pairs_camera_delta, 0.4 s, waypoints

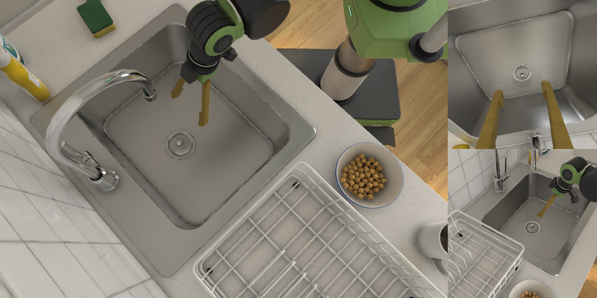R -85 -105 874, -24 48 85, 69 70 -20, 87. Camera 1744, 0 -27 -96

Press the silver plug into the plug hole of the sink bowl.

position x=+2 y=-4 z=-8 rotation rx=-0.1 ry=-0.1 rz=+0.1
